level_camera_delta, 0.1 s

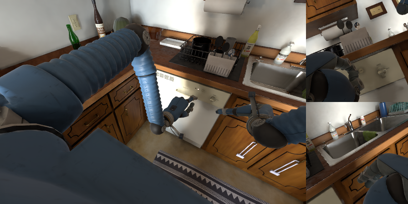R 436 506 452, -17 66 73, 98 5 18, 154, tips 26 -17 196, 37 167 199, 7 168 200, -22 168 194. L 234 666 588, 51 74 44, -35 65 -68, 0, tips 56 -124 151, 50 -175 193, 10 -65 103, -19 -60 95. Camera 1429, 0 70 71, 100 0 0

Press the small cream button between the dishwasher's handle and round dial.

R500500500500500500500 L462496469499500500500t501500501i500500500m500501501r500500500
